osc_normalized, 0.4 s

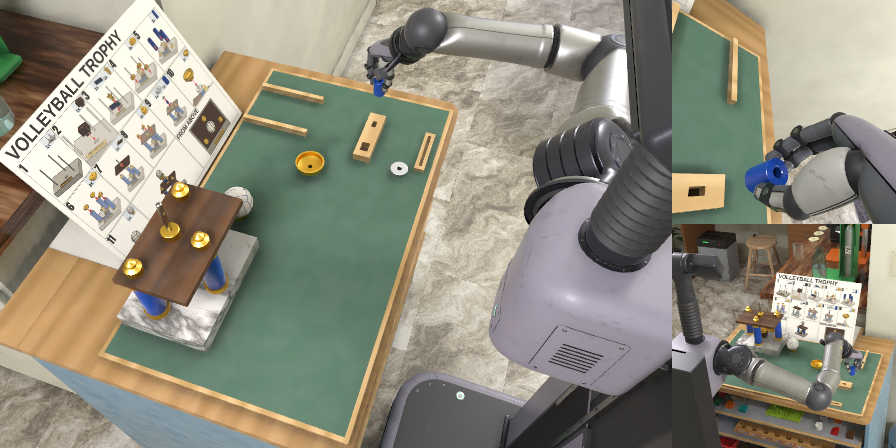R 414 -458 110, 0 -1 -100, 77 -63 0, 15, tips 13 23 104, 21 52 105, 5 50 105, -9 36 47. Base. Camera 207 372 866, 19 -53 -83, -94 -33 -1

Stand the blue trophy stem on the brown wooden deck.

[0.147, 0.385, 0.215, 0.001, -0.006, 0.238, 0.99, 0.000, 0.000, 0.000, 0.000, 0.000, 0.000, 0.000, 0.000, 0.000, 0.000, 0.000, 0.000, 0.000, 0.000, 0.000]
